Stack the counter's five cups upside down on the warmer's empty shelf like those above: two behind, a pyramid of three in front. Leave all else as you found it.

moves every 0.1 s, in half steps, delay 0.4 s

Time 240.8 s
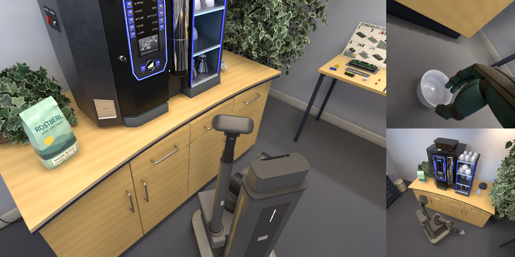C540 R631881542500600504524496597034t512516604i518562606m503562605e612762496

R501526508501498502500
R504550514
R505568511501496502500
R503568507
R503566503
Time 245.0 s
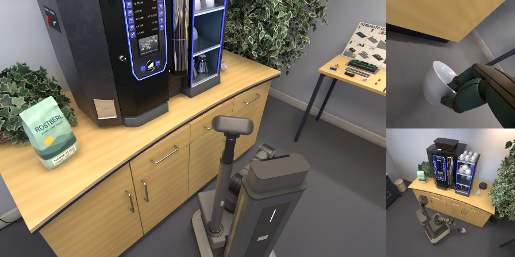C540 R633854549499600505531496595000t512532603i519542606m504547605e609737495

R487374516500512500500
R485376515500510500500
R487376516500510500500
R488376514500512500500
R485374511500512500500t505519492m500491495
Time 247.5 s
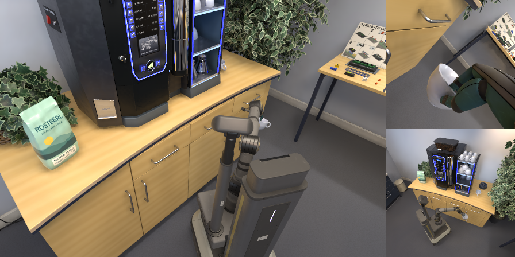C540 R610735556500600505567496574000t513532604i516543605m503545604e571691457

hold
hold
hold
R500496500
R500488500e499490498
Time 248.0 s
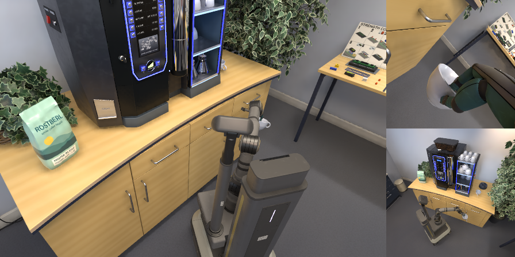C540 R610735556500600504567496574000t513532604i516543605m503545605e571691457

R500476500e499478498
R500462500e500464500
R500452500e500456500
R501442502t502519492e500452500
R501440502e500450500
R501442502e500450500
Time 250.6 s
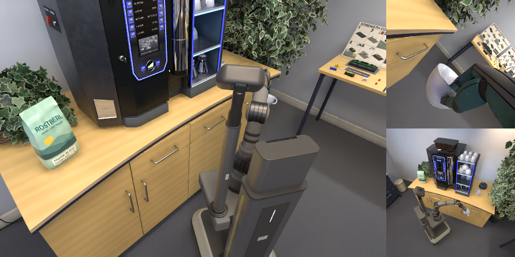C540 R610687556500600505567496574000t512532604i516543605m503545605e571643457

R497498497
R480500484498506501500
R458502468493514505500
R434500452483524516500
R422498444473534529500
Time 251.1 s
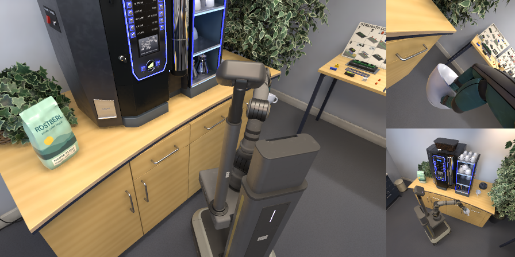C540 R609686556500600504567497574000t512532603i516543605m503545605e571643457

R417494444468542542500t501518493
R420492449467550549500
R427486457469554555500
R436480467472558557500
R443474474479560559500
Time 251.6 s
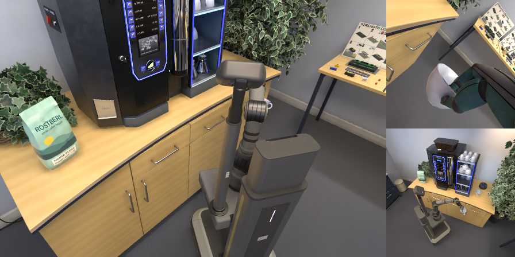C540 R595687545485598492579517559000t512532603i516543605m503545605e568642454

R450472480484560559500
R457466486491560560500
R462460492497560560500
R466454497504560559500
R466450502508560560500
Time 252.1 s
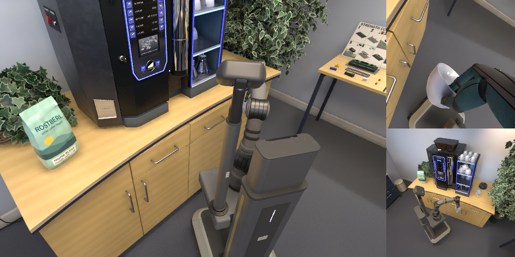C540 R580683536440580492578560514000t511532604i516543605m503545605e571643458

R467446505514560559500
R465444510519558559500
R468440516528554560500
R471436523532550560500
R474428531539544560500
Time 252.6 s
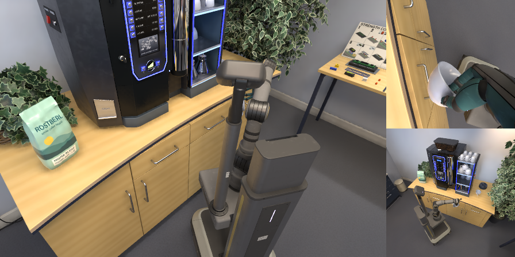C540 R569671536415540534538592487000t511532604i516543605m503545605e569642452

R470424537543536560500
R465420545550522561500
R460418554555510562500
R457414557557502563500
R452410560556500561500
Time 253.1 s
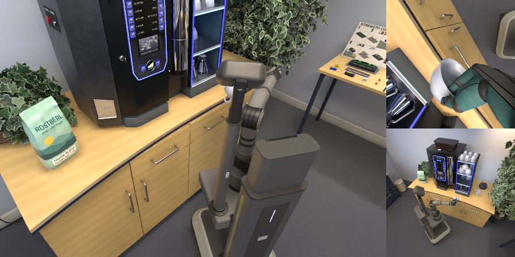C540 R562657542424492565494600505000t511532604i516542605m503545604e560643441

R445406560556500561500t503520491m501495497
R438408559556502561500
R431416553555502562500
R429428548553502558500
R435444536542500547500
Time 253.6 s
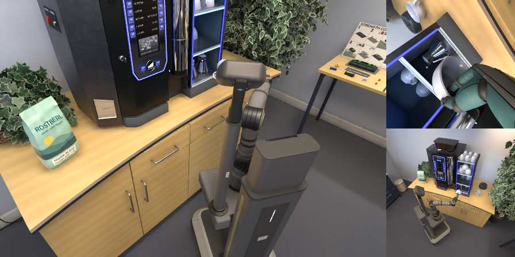C540 R550633556448429548447571547000t511531604i516542605m503545604e564642444

R447458525533500536500
R468474512518500521500
R485488504508502509500
hold
hold
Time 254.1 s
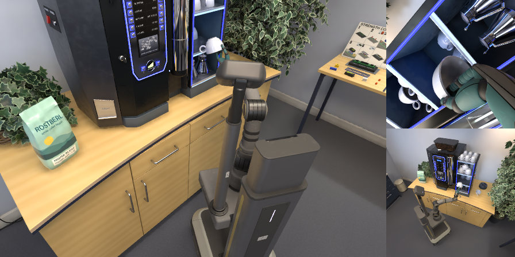C540 R537619564479405521428530563000t511531604i516542605m504545604e568643458

hold
R483506512497500499500
R465514524496500495500
R446524536492500492500
R442528542491500489500
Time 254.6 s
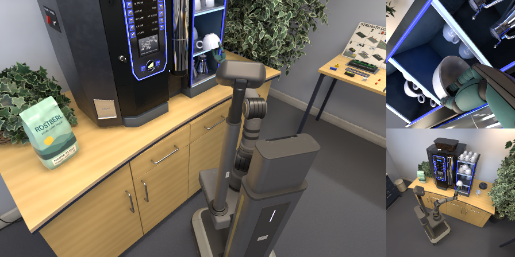C540 R535617564483403518428525565000t511531604i516542605m504545604e568643460

R439530541489500489500
R444530537489500489500
R459530526488500488500m500496499
R480530515488500488500
R494530507488500488500
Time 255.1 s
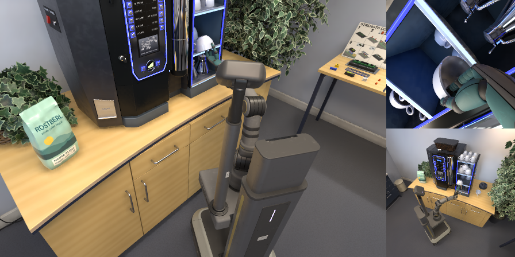C540 R524623572477406524430533563000t511531604i516542605m504545604e569645467

R498532505488500488500
R499522503
R499512503
R501504502
hold
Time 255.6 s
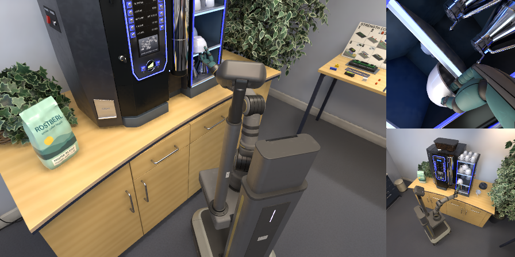C540 R518630575468411531433545560000t511532604i516542605m503545605e569645468

hold
R501502502497500499500t502510497i501492497m500497498
Rt501500500i500499500m500499500
Rt500499500i500501500m500501500
Rt500499500i499501500m500502500
Rt500499499i499502499m500503499
Rt500499499i499505500m500504500
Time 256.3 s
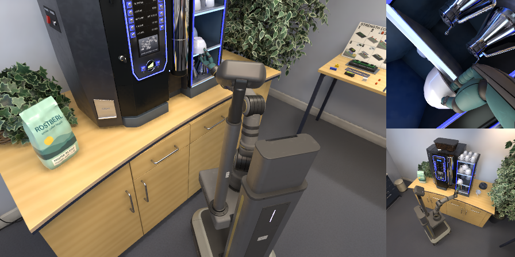C540 R518631575467412533434547559000t511531604i516543605m503546605e569645468

Rt501495500i500511499m500509501
Rt502494500i501511497m500511501
Rt502495501i503511499m501511501
Rt501500501i502504500m501511502
R498512505i502500501m501511502
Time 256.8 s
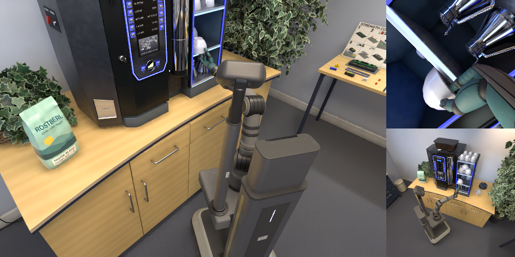C540 R518631575466412533434547558006t511528604i515545606m503546604e569645467

R500530504
R504544500i500498500m500510502
R513548490i500499500m500510502
R527534477503502497500m500509503
R546514465505502491500m499498501
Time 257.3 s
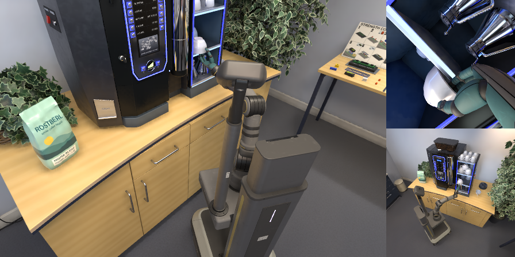C540 R519632574466412533434548558017t512524605i518555605m504552604e569645467

R557498471511504476500m499493499
R555484492519508457500
R551476513526510439500m500496499
R549470523533512429500
R544470522535514424500
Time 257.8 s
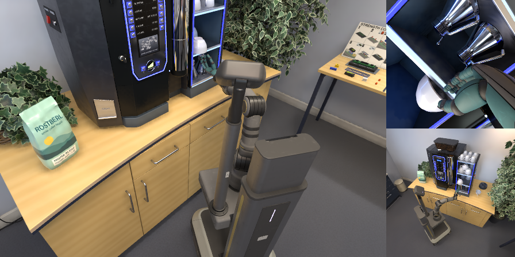C540 R524639570463413532437549560020t513525605i518554605m504560607e569644462

R538468518535516424500
R524466509536518426500
R508462503538518427500
R493458499541518428500
R485458496543518427500
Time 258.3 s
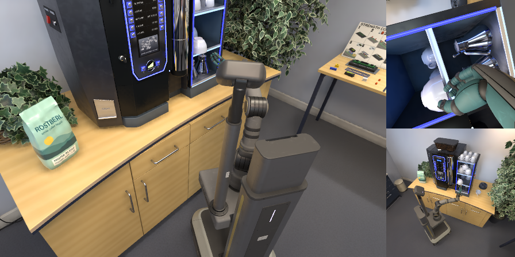C540 R535634573426435519470557577017t513525605i518554605m503554605e571644464

R480458493543518427500
R475458491543518427500
R475458491543516432500
R476462491540516435500
R479468492535514444500
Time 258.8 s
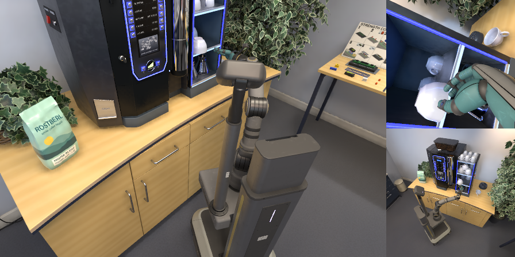C540 R535626573404480518510534594017t513525605i518554605m503554605e570644462

R482474493527512456500
R487482495518508471500
hold
hold
hold
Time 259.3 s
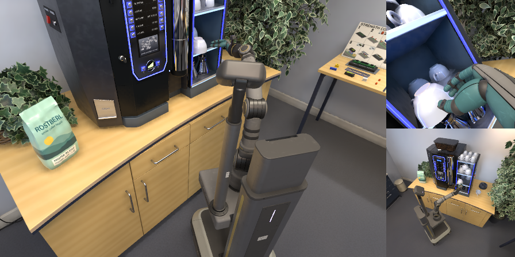C540 R530618571407522530529492595017t513525605i518554605m503554605e568643459

R484500518t500498500i500502500m500502500
R467500536t500492500i500508500m500508500
R453500548500502500500i500508500m500508500
R451502549
R452500546
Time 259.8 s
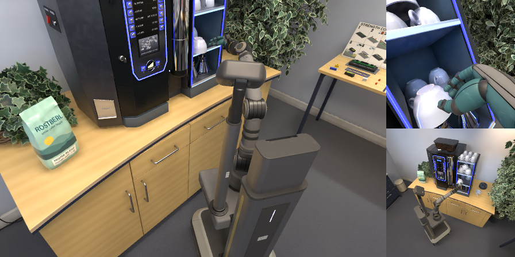C540 R529617571411529534530484594017t513525605i518554605m503554605e568643460

R458500544i500501500
R462500542
R465502541
R476502530t500500499
R492502512
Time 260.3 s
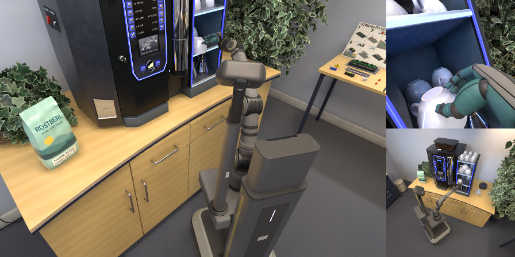C540 R519617581411529535531484594033t512517605i518562605m503562605e566647473

R514498492t500501499
R533494475
R551494456
R563496445
R571494437t500500501
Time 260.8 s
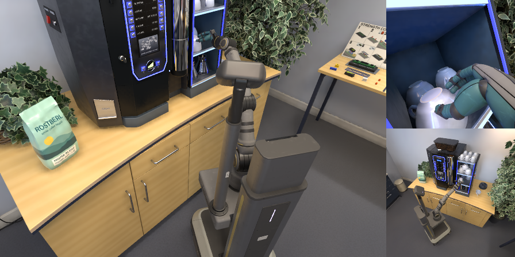C540 R513617587411529535531484594034t513516604i518562605m503562605e563651480

R574490438
R564490447
R549492457
R528496475
hold
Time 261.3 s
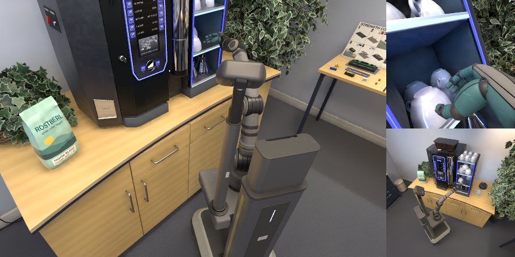C540 R526616576411529535531484594033t513516604i518562605m503562605e568644463

R504500498
hold
hold
R501494502
R501482502e500484500
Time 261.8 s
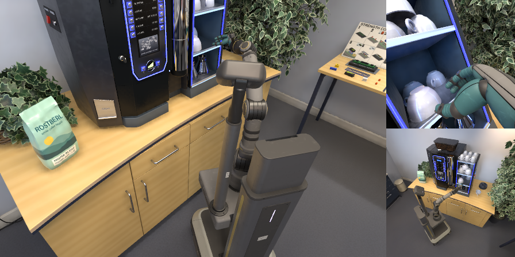C540 R534614569411529535531484594033t513517605i518562605m503562605e568643457

R501466502e500466500
R500450500e500452500
R501442502e502450504
R501440502e502450506
R501444502e502450504
R500448500e500450500
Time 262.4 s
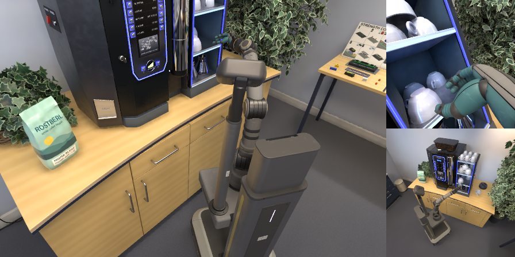C540 R534610569411529535531484594033t513517605i518562605m503562605e568638458

R501452502e499450498
R501458502e499448494
R501474502e499458492
hold
hold
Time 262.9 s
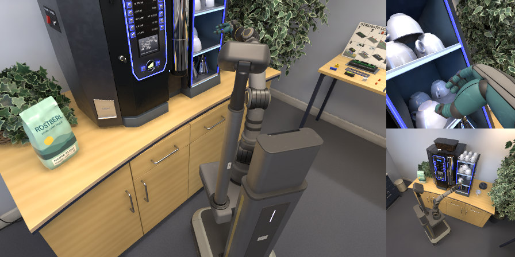C540 R534597569411529535531484594033t513517605i518562605m503562605e568626458

hold
hold
hold
hold
B501496502
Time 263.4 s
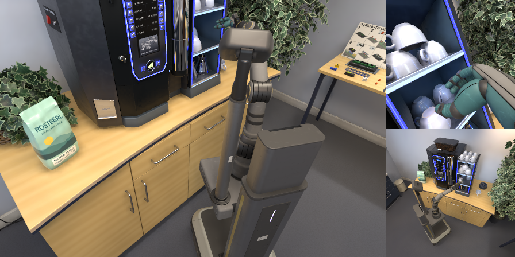C540 R534593569411529535531484594033t513517605i518562605m503562605e568621457

B502489506
B504481510
B505473514
B507466517
B508460521
B510454525
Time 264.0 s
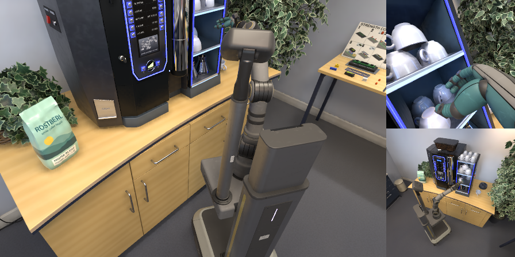C540 R537593570410529533529484594033t513517605i518562605m503562605e572621459

B511448528
B512443530
B513439532
B515435534
B515432536
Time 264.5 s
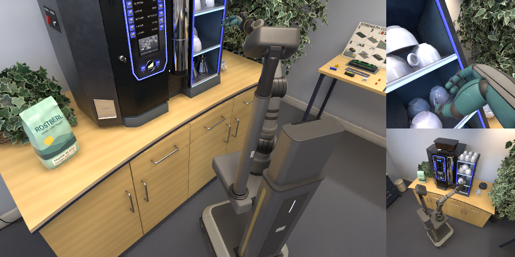C540 R546593578408529525521484596033t513517605i518562605m503562605e590621470

B516431537
B516430538
B516429538
B516429538
B516430537
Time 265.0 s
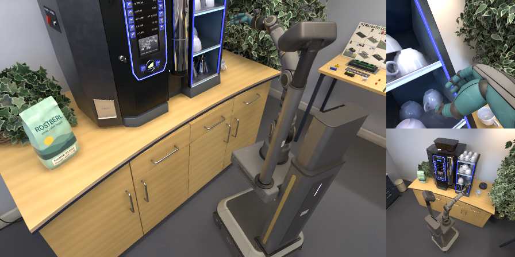C540 R558593589405529514509484598033t513517605i518562605m503562605e616621489

B515432536
B514435534
B513439533
B512444530
B511449527
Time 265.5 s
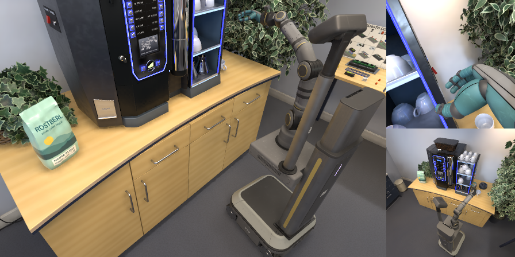C540 R570593605404529500496484599033t513517605i518562605m503562605e642621513

B510454525
B509460522
B507467518
B505474513
B504481510
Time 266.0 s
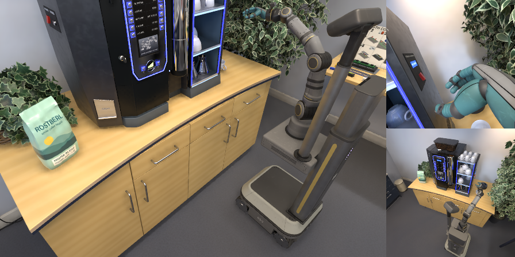C540 R578593618405529490485484598033t513517605i518562605m503562605e659621534

B502489506
hold
hold
hold
hold
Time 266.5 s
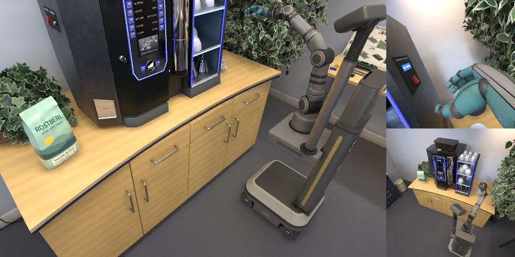C540 R581593624405529485480484597033t513517605i518562605m503562605e666621544

R503516507509496492500
R504536514521492482500
R503564527534486472500
R500584535543482464500
R492600543546480461500
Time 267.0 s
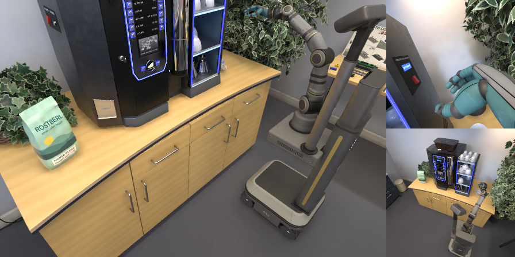C540 R581595624406532485479481596033t513517605i518562605m503562605e666621544

R487604545546480461500
R481608547543482464500
R482608549540484466500
R480608554537484469500
R477608558535486470500
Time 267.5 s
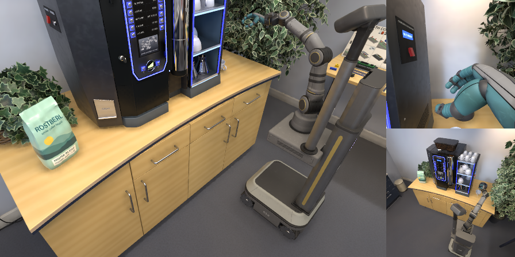C540 R579615632421561489458460581033t513517605i518562605m503562605e665622550

R472608557534486472500
R469606555534486472500
R464604552532488473500
R458600550528488475500
R457598547527490477500
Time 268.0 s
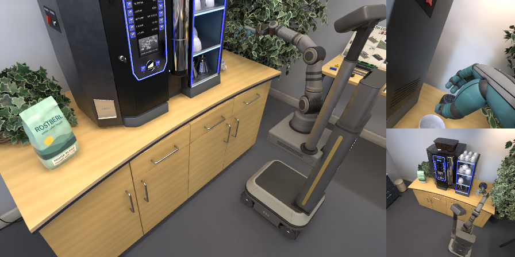C540 R575638644437578500440451563033t513517605i518562605m503562605e662627562

R460592543524490481500
R467578534522492484500
R474560526516494487500
R485534515
hold
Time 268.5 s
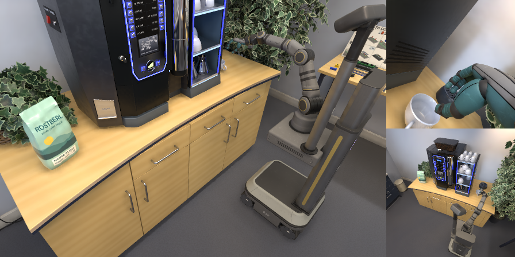C540 R565663656453587515424452544033t513517605i518562605m503562605e655636575

hold
hold
hold
hold
hold
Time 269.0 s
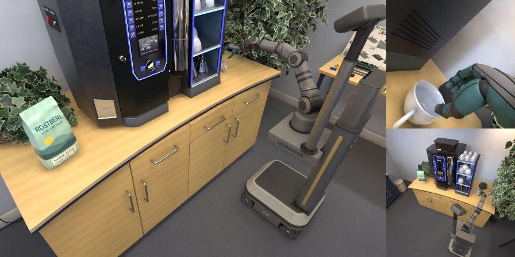C540 R562669658457588519421453540033t513517605i518562605m503562605e652640579

R500498500
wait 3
R497516503
R493534505498500496500
R491550508
R488552507498500496500
R492552508
R495550504499500498500
R501550502
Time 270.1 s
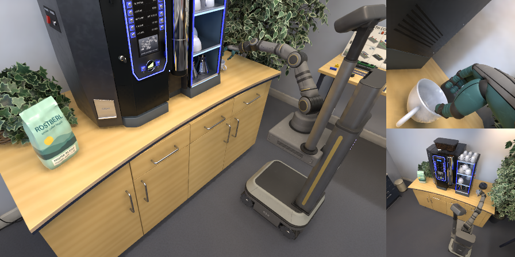C540 R561675659458589518421454540033t513517605i518562605m503562605e651642580

R502544499
R502528499
hold
hold
hold
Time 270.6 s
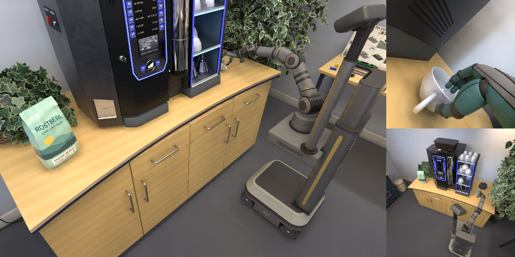C540 R560687660459590518420456541033t513517605i518562605m503562605e651645583

Rt500506500i500495500m500495500
R500500500
Rt500506500i500495500m500495500
Rt500506500i500495500m500495500
Ri500495500m500495500
Rt499505500i500495500m500495500
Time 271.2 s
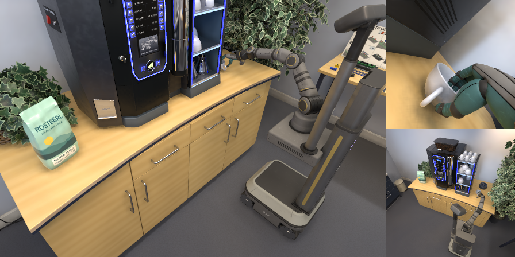C540 R560688660459590518420456541026t513520605i518559605m503559605e651645584

Rt499506500i500495500m500495500
Rt500506500i500495500m500495500
Rt500506500i500495500m500495500
Rt500506500i500495500m500495500
Rt500501499i500494500m500495500
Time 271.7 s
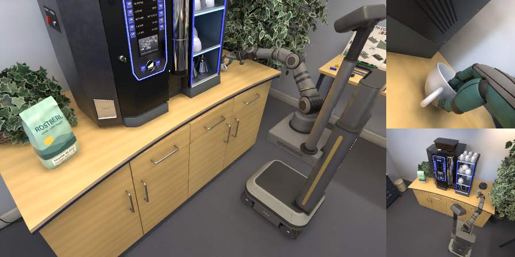C540 R560688660459590518420456541010t512529605i518551605m503551605e651645584

Ri500494500
Rt501511496i499495497m500497498
Rt502520492i499491495m501496497
R500488500t503527489i499489494m501495497
R500468500t503523490i499487494m501494496
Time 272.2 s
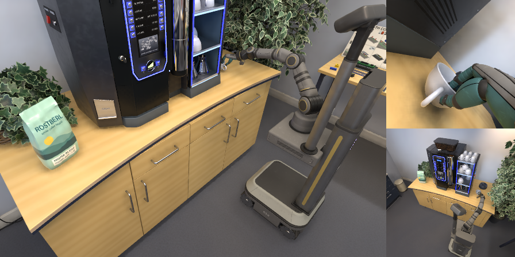C540 R560688660459590518420455541003t513531605i518546606m503546606e651645584

R500448500m500493496
R504438498m500492496
R511444489498496496500t503520491
R518454477495494489500
R534472457490488476500
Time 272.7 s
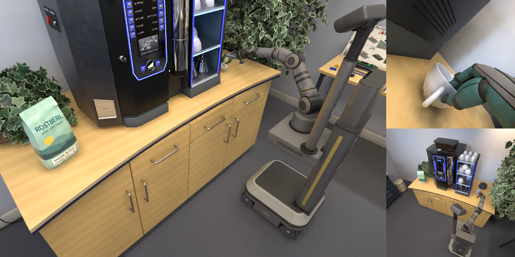C540 R560683660459590518420456541000t512535604i518546605m504547605e651644582

R549488438485480465500
R561500419482474453500
R564502410482468447500
R558500401484462442500
R553496399487456438500
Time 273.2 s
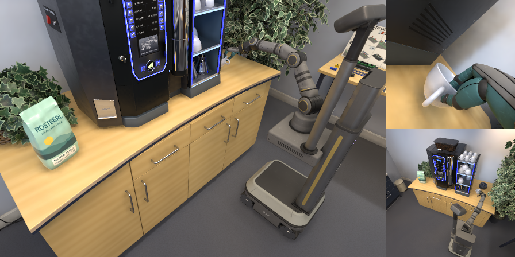C540 R566675653470595510412468536000t512535604i518546605m504547605e651639577

R545492396491452434500
R538488397495448433500
R533484399500446435500
R527480401506446437500
R522478404513444438500
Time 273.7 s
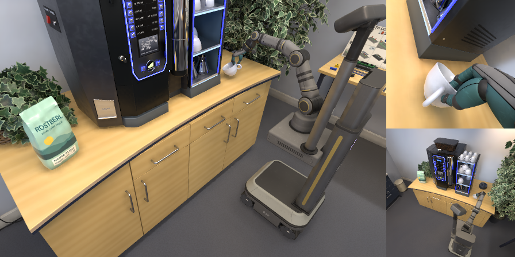C540 R579676630514599498401514509000t512535604i517546605m504547605e649635570

R516474406517442438500
R512472412522442440500i499485493m500491495
R508470416527442445500
R503470420532440447500
R497468423536440452500
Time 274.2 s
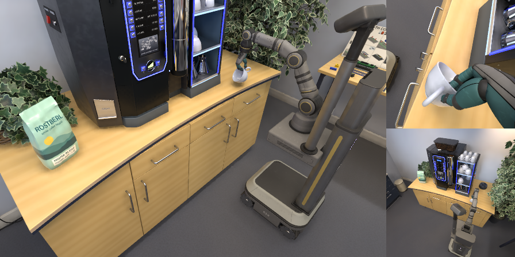C540 R587672608557580521425560474000t512535604i517546605m504547605e642633562

R491464428539440455500
R488458431544440460500
R484458437548440464500
R484458442552440469500
R481460450554442475500
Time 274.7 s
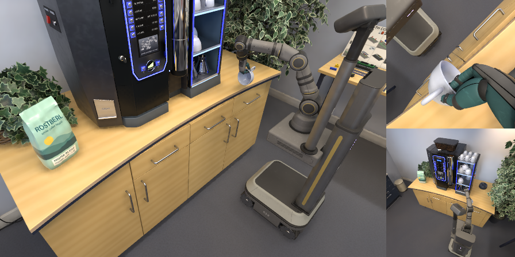C540 R588664590560539570474592472000t513535604i516546605m504546605e641629549

R479458455557442480500
R473454462557444486500
R466450467560444492500m500493497
R457446475561444496500
R450442484564446501500
